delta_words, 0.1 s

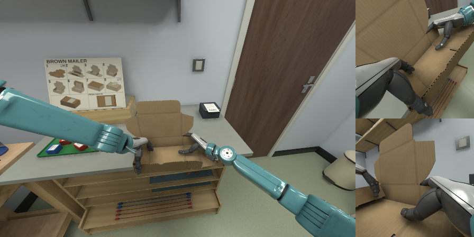R 13 449 420, -87 50 5, -20 -45 87, 53, tips 24 17 124, 21 85 125, 4 86 125. L -138 426 323, 11 99 -9, -19 -6 -98, 96, tips 15 13 122, 22 -106 124, 5 -108 125. Base. Head -7 34. Camera 1350, 0 56 83, 100 0 0

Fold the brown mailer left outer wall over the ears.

R left 2 down 12 near 4 ccw 1 open 10t491490500i500498500m500500500 L left 4 down 11 near 3 tipnear 4 ccw 3 tipleft 5 close 6t500497502i500499500m499503501 B500500500
